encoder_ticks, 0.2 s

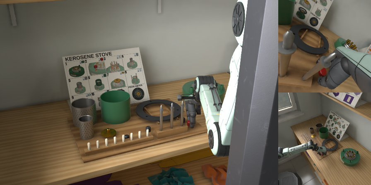R joints 3 17 85 2 -65 -3, 699 -4 29, 0 0 -100, 100 0 0, 22, tips 20 28 149, 20 84 150, 8 53 90, -13 48 79. Torso joints 730. Base. Camera -508 283 721, 91 -4 -41, -5 -100 -2
2079,2243,3011,2069,1308,2015,22,20,28,149,20,84,150,8,53,90,-13,48,79,730,0,0,2048

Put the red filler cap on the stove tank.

2079,2242,3011,2069,1312,2015,21,20,29,149,20,84,150,8,53,90,-14,48,80,730,0,0,2048
